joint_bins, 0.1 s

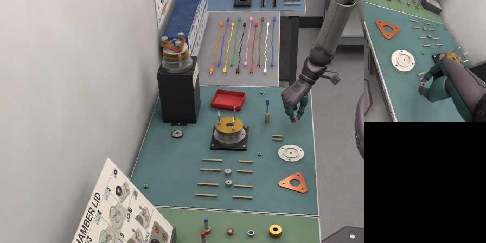R joints 42 31 0 131 72 39 -151, 345 -104 79, 0 0 -100, 73 68 0, 2, tips 15 34 124, 16 57 126, 7 45 63, -10 42 56, -22 42 51. Torso joints 756. Base. Camera 308 1378 1180, 23 -77 -60, -97 -23 -8

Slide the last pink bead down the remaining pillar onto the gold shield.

122 120 128 126 126 126 147 0 128 128 128 128 128 128 128 128 128 128 128 128 128 128 128 128 128 128 128
